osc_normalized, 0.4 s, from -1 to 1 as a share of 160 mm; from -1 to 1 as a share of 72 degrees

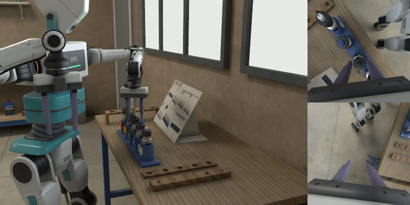R 350 -411 293, 0 0 -100, 75 67 0, 64. L 355 187 141, 1 0 -100, -99 -13 -1, 54. Base. Camera 868 -1146 580, -29 93 -24, 96 29 -1

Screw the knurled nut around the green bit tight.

[0.000, 0.000, 0.000, 0.000, 0.000, 0.000, 0.00, 0.003, -0.003, -0.001, -0.004, 0.004, 0.627, 0.16, 0.000, 0.000, 0.000]
